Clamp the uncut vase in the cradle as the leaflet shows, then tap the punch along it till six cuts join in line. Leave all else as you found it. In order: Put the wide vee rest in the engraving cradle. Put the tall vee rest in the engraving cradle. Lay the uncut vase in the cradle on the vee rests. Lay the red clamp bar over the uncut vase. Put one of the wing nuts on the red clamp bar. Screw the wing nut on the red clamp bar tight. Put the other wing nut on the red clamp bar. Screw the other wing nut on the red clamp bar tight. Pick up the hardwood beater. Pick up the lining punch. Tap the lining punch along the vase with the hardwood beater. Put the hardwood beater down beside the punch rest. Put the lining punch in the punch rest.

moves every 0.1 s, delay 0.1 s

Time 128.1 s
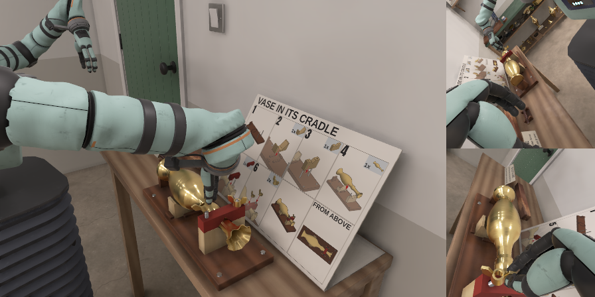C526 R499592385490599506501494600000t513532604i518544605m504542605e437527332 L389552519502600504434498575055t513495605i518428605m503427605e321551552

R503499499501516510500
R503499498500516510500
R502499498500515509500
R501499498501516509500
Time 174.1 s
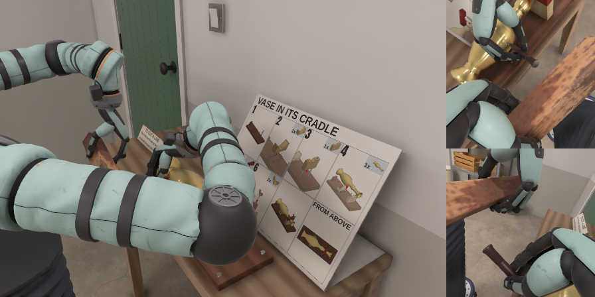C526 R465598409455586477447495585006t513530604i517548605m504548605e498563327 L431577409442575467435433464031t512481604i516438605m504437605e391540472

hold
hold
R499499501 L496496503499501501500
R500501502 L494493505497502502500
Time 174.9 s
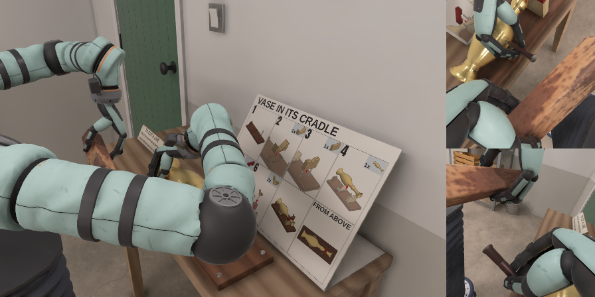C526 R465599410455586476447495585006t513530604i517548605m504548605e498564328 L429575412439571466435430470031t512481604i516438605m504437605e388540474

R502500501 L498498500
R501499501
R500499501
Lt503472490i501520495m499510497
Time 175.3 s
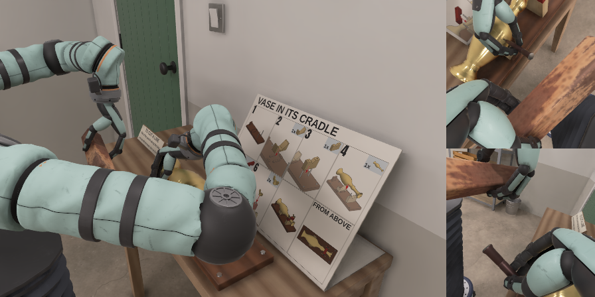C526 R467600411455586477447495585006t513530604i517548605m504548605e498564329 L429575412439571466435430470031t512481604i516438605m504437605e388540475

hold
L499498500
hold
hold
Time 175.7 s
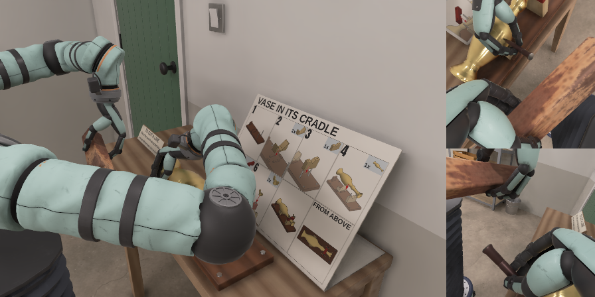C526 R467600411455586477447495585006t513530604i517548605m504548605e498564329 L429575412439571466435430470031t512481604i518438605m502437605e388540475

R499499500 L504503502502499498500e502507499
L533531514515491485500e510520493
L552549521524486476500e515527488
L507507503505497495500e502506498
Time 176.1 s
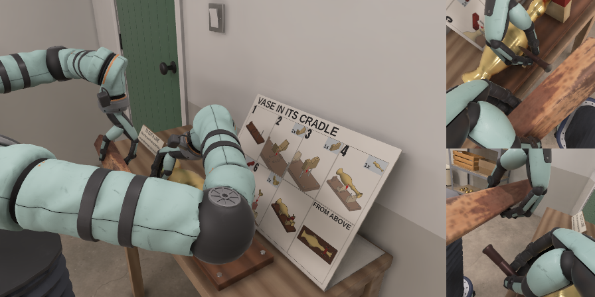C526 R466600411455586477447495585006t513530604i517548605m504548605e498564329 L438585415452583473430445455031t512481604i518438605m502437605e390543473

L455458483482511518500t508470490i500516495
R496496499 L457459485482511517500
R494496498 L483483495492504507500
R496497499
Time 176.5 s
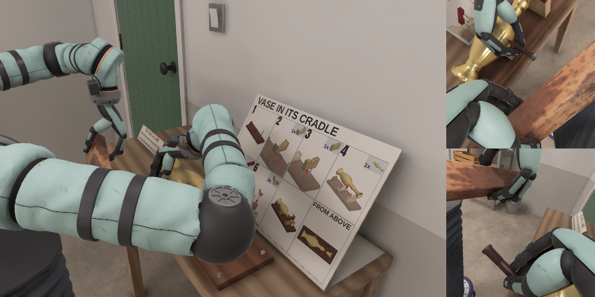C526 R466600410455586477447495585006t513530605i517548605m504548605e498564329 L428575412439572467435431469031t511482604i520439605m502437605e388541475

R497497500 L500498499
hold
hold
hold
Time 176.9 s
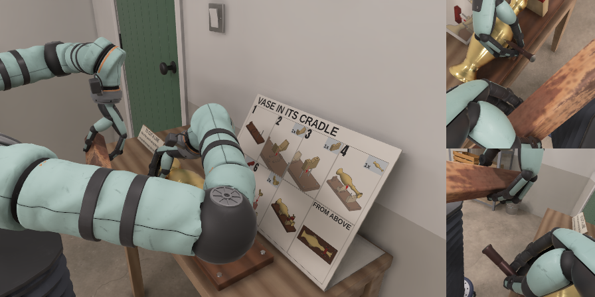C526 R465599410455586477447495585006t513530605i517548605m504548605e498564328 L429575412438571466436430470031t512482604i520439605m502437605e388541475

Lt506471489i498518494
hold
R500500501 L500499500501497499500
R501501502 L500500500502494499500t503472490i498520494
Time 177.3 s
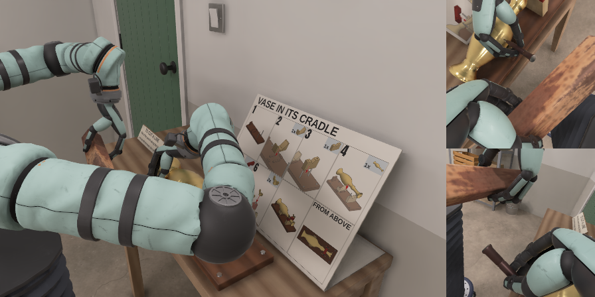C526 R465599410455586477447495585006t513530605i517548605m504548605e498564328 L429575412439571466436430469031t514481604i519438605m502437605e388541475

R501500502 L499500500501496499500
R501499501
R500499500
R499499500
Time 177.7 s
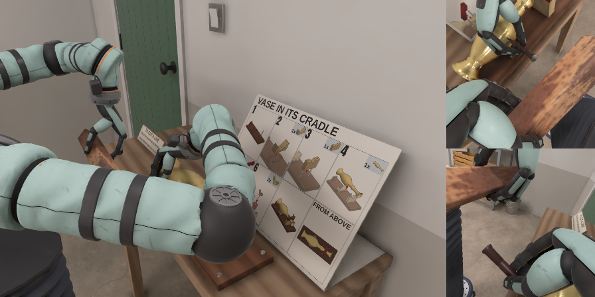C526 R466600411455586477447495585006t513530605i517548605m504548605e498564329 L429576411441572464437431465031t515481604i518437605m502437605e388540475

Rt499512496i500492497m499496498
Lt500473490
hold
hold
L504503502503498497500
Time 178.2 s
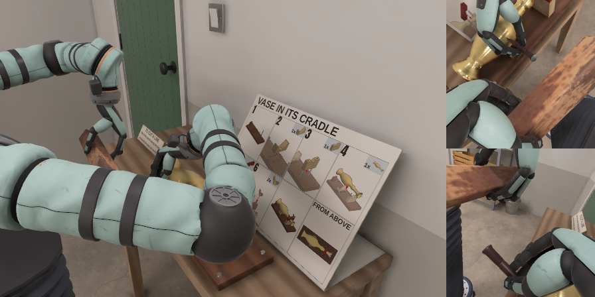C526 R466600411455586477447495585006t512530604i517548605m503548605e498564329 L429576411441572464437431465031t513481604i518438605m502437605e388540475

L530528517517490485500e508512494
L547544526526486477500e513520490
R500499500 L506506504505498495500e501505500
R499498500 L457463479480510517500t509470491i499515496m501511497e488487510
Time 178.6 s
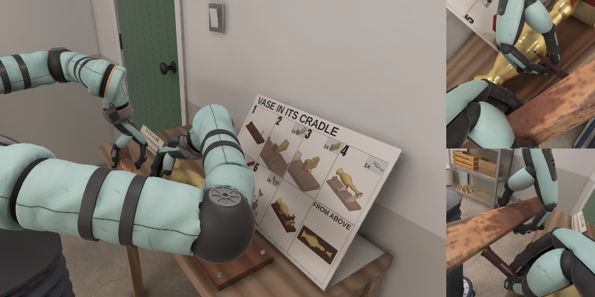C526 R466600411455586477447495585006t512530605i517548605m503548605e498564329 L440588416459588476431453445031t505482603i518441605m502436605e391544472

R496496499 L458464481481510517500e489489509
R494496498 L483483493492505507500t507470490i499517495e497496502
R495497499
R497497500
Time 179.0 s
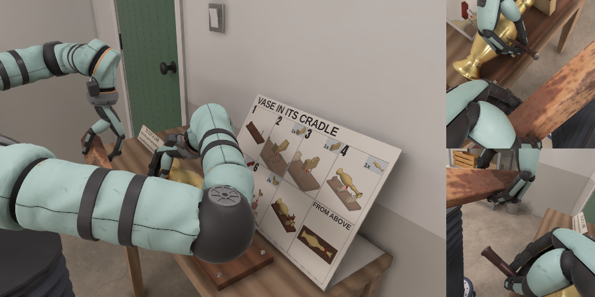C526 R465600411455586477447496585006t512530605i517548605m503548605e498564329 L428576411441573465436432465031t513482604i518438605m503437605e388541475

R497498500 Lt503472490i499520494
hold
hold
hold
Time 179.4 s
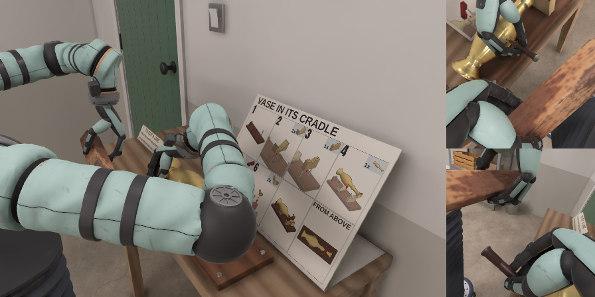C526 R465600411455586477447495585006t512530605i517548605m503548605e498564329 L428576411441573464437431465031t513481604i518438605m503437605e388540475

R500499498 L500496496500499500500
R502500498 L501495492
R503500499 L500496494
R502500500
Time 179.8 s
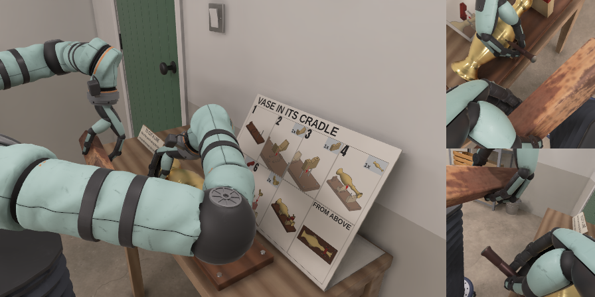C526 R465600410455586477447495585006t512530605i517548605m503548605e498564328 L429575409441572464437431464031t513481604i518438605m503437605e389539474

R501500502
R500500502t502512496
R500499501
hold
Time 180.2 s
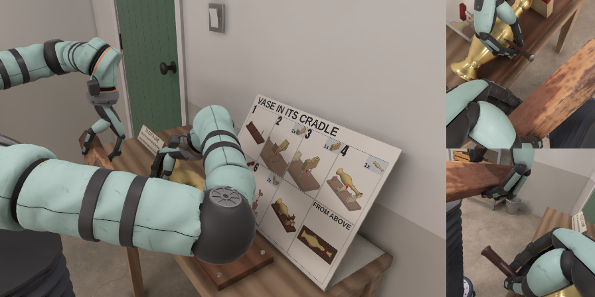C526 R466601411455586477447495585006t513530605i517548605m503548605e498564329 L429575409441572464437431464031t513481604i518438605m503437605e389539474

hold
R498498499 L499498500
R497497498 Lt501472491
hold
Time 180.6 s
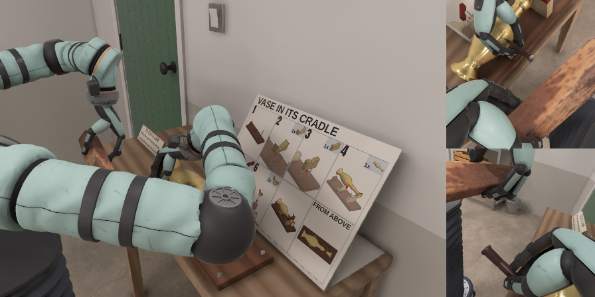C526 R466601410455586477447495585006t513530605i517548605m503548605e498564329 L429575409441572464437431464031t513481604i518438605m503437605e389539474

hold
R500499500
R501500501
hold
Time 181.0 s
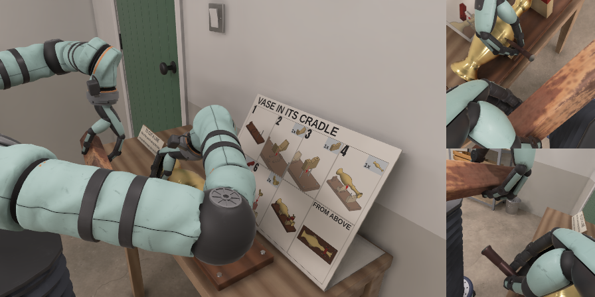C526 R467601410455586477447495585006t513530605i517548605m503548605e498564328 L429575409441572464437431464031t512482604i518438605m503437605e389539474

hold
R497498500t499512496
R496497500
hold
R498498501
